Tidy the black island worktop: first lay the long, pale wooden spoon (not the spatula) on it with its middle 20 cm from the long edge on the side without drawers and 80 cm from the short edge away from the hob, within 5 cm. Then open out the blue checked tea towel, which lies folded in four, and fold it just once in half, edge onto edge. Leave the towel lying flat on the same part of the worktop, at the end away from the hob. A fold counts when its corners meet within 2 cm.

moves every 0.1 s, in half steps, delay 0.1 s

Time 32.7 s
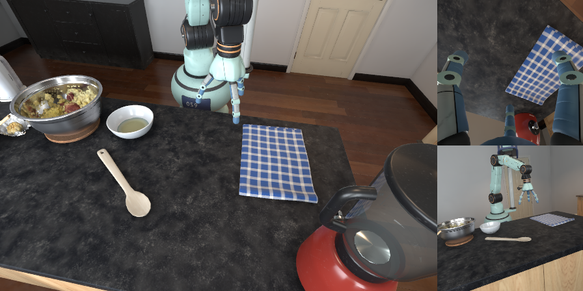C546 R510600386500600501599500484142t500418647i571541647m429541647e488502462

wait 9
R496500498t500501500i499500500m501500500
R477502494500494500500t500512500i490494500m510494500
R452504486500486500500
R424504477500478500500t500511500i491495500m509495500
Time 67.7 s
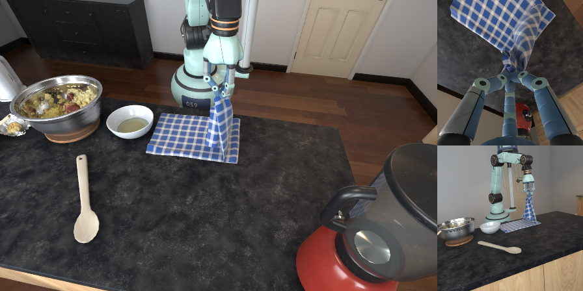C546 R509584377499600499600501496000t500494648i508505647m493504648e487503460

R589500493502520499500
R588506491499520498500
R588514494499520498500
R586518495501520497500
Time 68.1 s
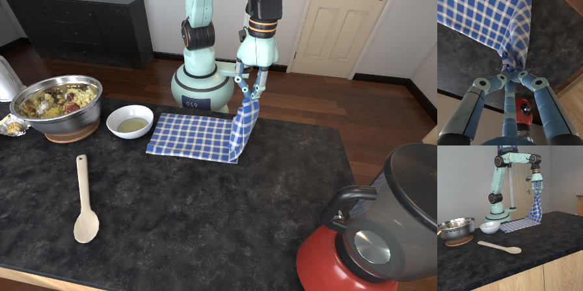C546 R531585375499600500598501478000t500493648i508505647m492504648e496507453

R585524493501520497500
R584530492499520498500i469482473
R579538492500522500500
R578544493499522498500
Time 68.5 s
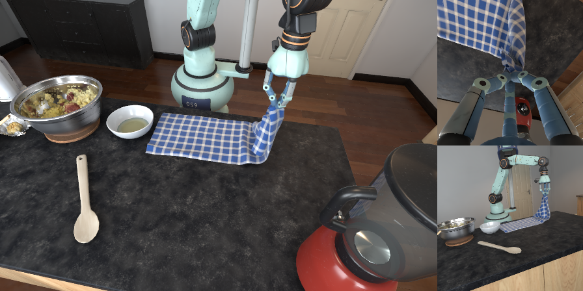C546 R548590373499600500594501465000t500493648i508505647m493504648e503512448

R576548495499520498500
R572552495499520498500
R566560494499522498500
R562566495499522498500
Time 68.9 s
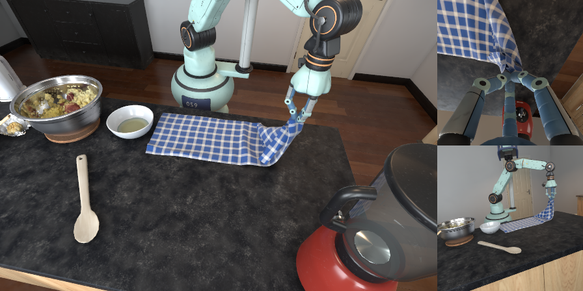C546 R564601372499600500587501450000t500493648i507505647m493504648e514520442

R554570495499522498500
R547574495499522498500
R542578498501522497500
R535580498499522498500
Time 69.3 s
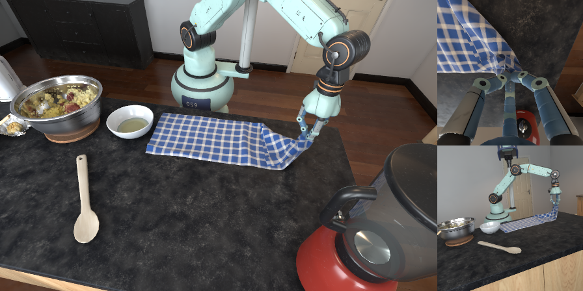C546 R577620371500600500576500435000t500493648i507505647m492504648e524532435

R525584498499522498500
R518582498500520500500
R512568499500516500500
R507548500499512498500
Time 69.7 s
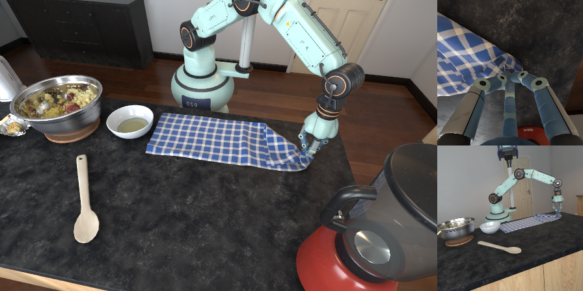C546 R581635370499600501566501425000t500493648i507505647m492504648e529539432

R503524501499508498500
hold
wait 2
R500502500t500528481m534481470
Rt500518487i479487482m524486480
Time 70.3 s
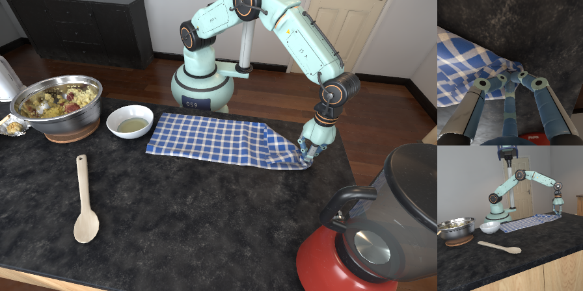C546 R581640370500600500562500422000t500493648i507505647m492504648e530542431

Rt500498496i498498495m504498494
Rt500484498i513507499m488507498
Rt500481500i515509501m486509499
Rt500481501i517510502m484510501
Rt500492501i508505502m492505501
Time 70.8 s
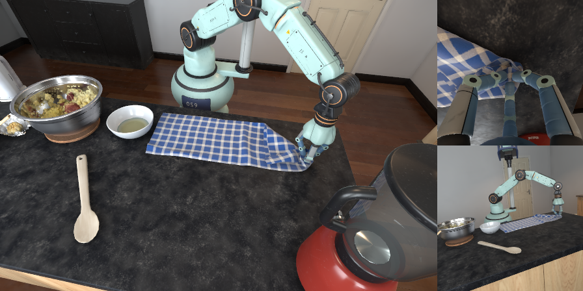C546 R581640370500600500562500422025t500478646i517510646m483509646e530542431

Rt500499501
Rt500501500
Rt500505499i494496498m506496498
Rt500509497i488493495m512493496
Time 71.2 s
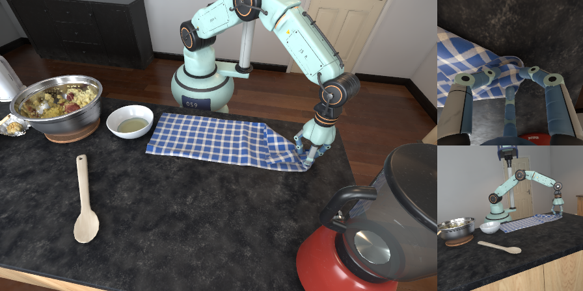C546 R581640370500600500562500422035t500474647i522513647m478513646e530542431

Rt500508497i490494495m510494496
Rt500504498i495497498m505497498
Rt500500501i500500501m500500501
R500496500t500497501i503502502m497502502
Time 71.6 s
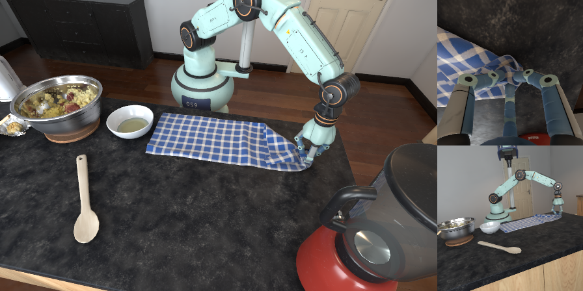C546 R581640370500600500562500422016t500482644i513508643m487507643e530542431

R500478500t500497502i503502502m497502502
R500456500t500498501
R500434500m498501501
R500424500t500496501i506503502m494504502
